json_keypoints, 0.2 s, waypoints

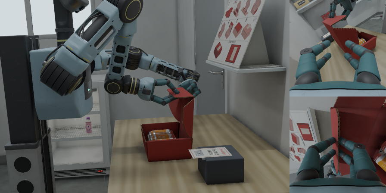R 425 -11 213, 96 5 -27, -27 -2 -96, 1, tips 18 -12 131, 19 5 131, -19 5 131, -19 -12 131. L 499 174 172, -30 -94 -18, -84 35 -41, 34, tips 19 25 131, 19 -25 131, -19 -25 131, -19 25 131. Base. Camera 263 -1208 433, 5 98 -18, 100 -6 -5
{"right": {"points": [309.9, -17.4, 245.1, 428.1, -10.6, 223.0, 422.6, -11.1, 202.9], "thumb": [18.2, -11.8, 130.6], "index": [18.6, 5.3, 130.5], "middle": [-18.6, 5.0, 130.8], "ring": [-18.6, -12.3, 130.8]}, "left": {"points": [534.8, 286.1, 193.8, 476.0, 183.2, 160.8, 521.6, 164.3, 183.3], "thumb": [18.7, 25.4, 131.0], "index": [18.6, -25.1, 131.1], "middle": [-18.6, -25.3, 131.0], "ring": [-18.6, 25.3, 131.1]}, "base": [0.0, 0.0, 0.000]}

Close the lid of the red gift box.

{"right": {"points": [315.6, -19.1, 311.1, 425.4, -12.3, 260.7, 408.2, -13.5, 233.4], "thumb": [18.2, -19.3, 130.7], "index": [18.6, 14.2, 130.4], "middle": [-18.6, 14.4, 130.8], "ring": [-18.6, -19.2, 130.9]}, "left": {"points": [534.4, 285.1, 194.4, 475.9, 182.2, 161.2, 521.1, 163.4, 183.6], "thumb": [18.7, 25.0, 131.2], "index": [18.6, -25.2, 131.2], "middle": [-18.6, -24.6, 131.1], "ring": [-18.6, 25.2, 131.2]}, "base": [0.1, 0.0, 0.000]}
